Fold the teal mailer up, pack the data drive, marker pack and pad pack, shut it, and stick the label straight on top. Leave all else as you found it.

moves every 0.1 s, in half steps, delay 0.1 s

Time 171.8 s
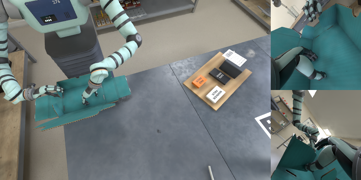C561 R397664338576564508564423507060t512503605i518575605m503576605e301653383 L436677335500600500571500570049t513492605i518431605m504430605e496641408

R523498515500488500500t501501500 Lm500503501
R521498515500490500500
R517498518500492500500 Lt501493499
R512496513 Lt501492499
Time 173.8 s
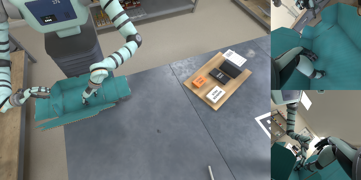C561 R388652330586548517547412509060t513503605i518575605m503576605e306654380 L436677335499600500571500570044t513488604i518431605m503431605e496641408

R526486474502502491500 Li500497500
R531490471502502491500e544508478 Lt499507500
R537492469500502494500e555512481
R542496470500502494500 Lt499508500
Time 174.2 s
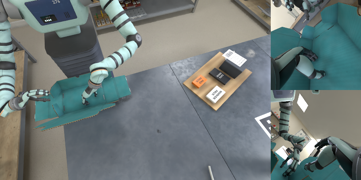C561 R393648323590541516540409507060t513503605i518575605m503576605e315656376 L436677335499600500571501570044t513488604i518432605m503431605e496641408

R534502474 Li501496500m501502501
R520510482
R508514492500502500500 Lt499507501
R503514497 Lt499508500i500497500m500502501
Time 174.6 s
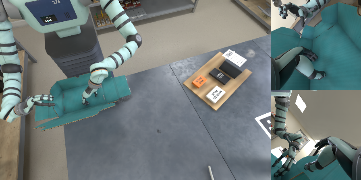C561 R400649318591538516537407507060t513503605i518575605m503576605e324657372 L436677334499600500571501570046t513490604i518430605m504431605e496641408

R502514499
R502514501 Lt499508500
R502512501 Li500499500
R502512499t499494499
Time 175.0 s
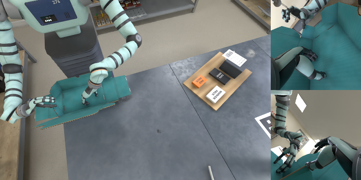C561 R400652317591538515537407506056t513507605i518575605m503576605e325657372 L436677335500600500571500570050t513492604i518429605m503431605e496641408

Rt498491499 Li500501500m501502501
Rt497488499 L503522505
Rt496486499
Rt496485498 Lt500504500i500501500m501501502
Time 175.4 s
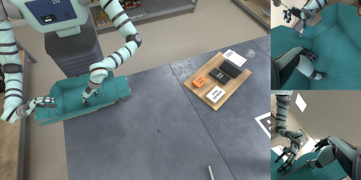C561 R400653317591538515538408506052t515511605i518575605m503576605e324657372 L436677335500600500571500570050t512493605i518429605m503431605e496641408

Rt496484498
Rt495483498 Li500502500
Rt494483497 L505522505
Rt494483497 Lt500503500
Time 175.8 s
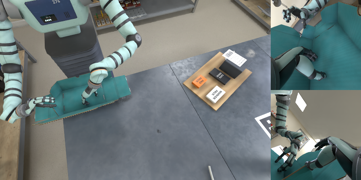C561 R400652317591539515538408506056t515507605i518575605m503576605e324657372 L436677335500600500571500570050t512493605i518429605m503431605e496641408

Rt494484496 Li500502500
Lm501500502
Lt500502500
hold
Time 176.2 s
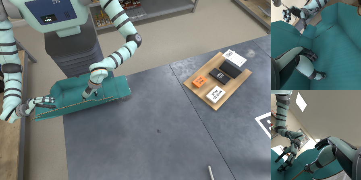C561 R399652317591539515539408506061t512501604i518575605m503576605e324657372 L436677335500600500571500570049t512493605i518430605m503431605e496641408

Rt497489497
Rt498490497 Lt500501500i500501501m501499502
Rt499491497
Rt499492497
Rt499490497 Lt500501500m502499501
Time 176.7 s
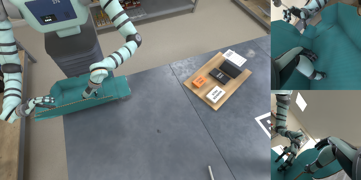C561 R400652317591539515539408506061t511502604i518575605m503576605e324657372 L436677335500600500571501570049t512492604i518431606m503431605e496641408

Rt498489497
Rt498488497 Lt500501500
R508512500
Li499502499
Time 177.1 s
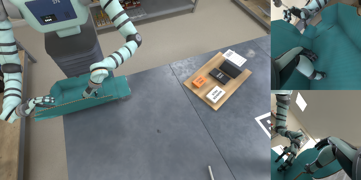C561 R400652317591540515539408506061t513502603i518575605m503576605e324657372 L436677335499600499571501570049t513492604i518430606m504430605e496642408

Lm501500501
Rt497489497 Lt500501500
Lt500500501
Rt497489497 Li500501500
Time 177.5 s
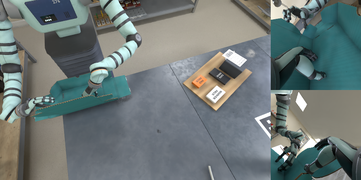C561 R399652317591540515539408506061t513502603i518575605m503576605e324657372 L436677335500600500571500570049t512492604i517431605m504430605e496641408

Rt497488497
Lt501500500
R508504498t497485497i500506500m500506500 Lm500500502
R499482498t497481496i500511500m500511500 Li501500501
